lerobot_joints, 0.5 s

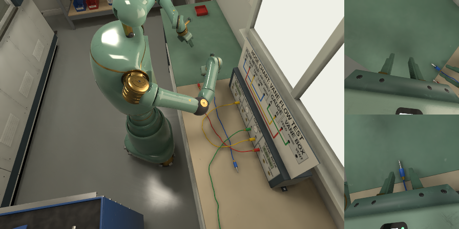R joints 69 13 -74 85 95 -80 -1, 491 74 872, 2 50 -87, 100 -3 0, 38. L joints 114 64 -113 140 94 -101 135, 413 282 969, 38 18 -91, 42 -91 0, 38. Torso joints 305. Base. Camera 200 -803 1813, 1 54 -84, 99 -14 -8
{"right_j1.pos": 69.4, "right_j2.pos": 12.9, "right_j3.pos": -74.0, "right_j4.pos": 84.7, "right_j5.pos": 95.2, "right_j6.pos": -79.9, "right_j7.pos": -1.0, "right_grip.pos": 35, "left_j1.pos": 113.8, "left_j2.pos": 64.0, "left_j3.pos": -113.3, "left_j4.pos": 140.0, "left_j5.pos": 93.6, "left_j6.pos": -101.2, "left_j7.pos": 134.9, "left_grip.pos": 35, "t1.pos": 304.8, "forward.pos": 0.0, "left.pos": 0.0, "turn_left.pos": 0.0}

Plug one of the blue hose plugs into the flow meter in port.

{"right_j1.pos": 67.2, "right_j2.pos": 12.3, "right_j3.pos": -74.1, "right_j4.pos": 82.1, "right_j5.pos": 94.3, "right_j6.pos": -78.4, "right_j7.pos": -5.6, "right_grip.pos": 35, "left_j1.pos": 113.8, "left_j2.pos": 64.0, "left_j3.pos": -113.3, "left_j4.pos": 140.0, "left_j5.pos": 93.6, "left_j6.pos": -101.1, "left_j7.pos": 134.9, "left_grip.pos": 35, "t1.pos": 304.8, "forward.pos": 0.1, "left.pos": 0.0, "turn_left.pos": 0.0}
